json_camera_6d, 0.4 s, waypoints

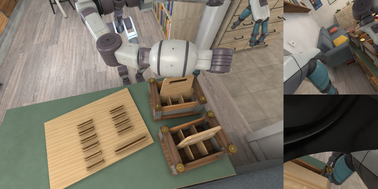R 282 -125 752, 11 45 89, -4 -89 46, 26, tips 23 33 153, 34 78 155, 9 80 154. L 512 -303 684, 8 50 86, -34 -80 49, 119, tips 21 14 152, 30 -130 154, 6 -130 154. Camera 1523, -7 -50 -86
{"right": {"position": [0.282, -0.125, 0.752], "rotation": [-0.993, 0.085, 0.076, -0.042, -0.889, 0.455], "gripper": 0.026, "thumb": [0.023, 0.033, 0.153], "index": [0.034, 0.078, 0.155], "middle": [0.009, 0.080, 0.154]}, "left": {"position": [0.512, -0.303, 0.684], "rotation": [-0.937, 0.335, -0.104, -0.341, -0.801, 0.493], "gripper": 0.119, "thumb": [0.021, 0.014, 0.152], "index": [0.030, -0.130, 0.154], "middle": [0.006, -0.130, 0.154]}}

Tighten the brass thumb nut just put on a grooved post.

{"right": {"position": [0.283, -0.121, 0.753], "rotation": [-0.997, 0.036, 0.069, 0.004, -0.867, 0.499], "gripper": 0.005, "thumb": [0.025, 0.063, 0.143], "index": [0.032, 0.067, 0.150], "middle": [0.008, 0.069, 0.149]}, "left": {"position": [0.512, -0.303, 0.684], "rotation": [-0.937, 0.334, -0.105, -0.341, -0.800, 0.495], "gripper": 0.119, "thumb": [0.021, 0.014, 0.152], "index": [0.030, -0.130, 0.154], "middle": [0.006, -0.130, 0.154]}}
